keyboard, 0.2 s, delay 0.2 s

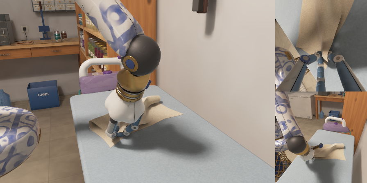R -61 295 538, -26 86 44, 44 51 -74, 0, tips 0 -4 148, 6 7 148, -8 3 147. Camera 1195, -1 33 94, 100 3 0

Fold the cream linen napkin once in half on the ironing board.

> z19 thumb 0 -2 -1 index 2 1 0 middle -1 1 0
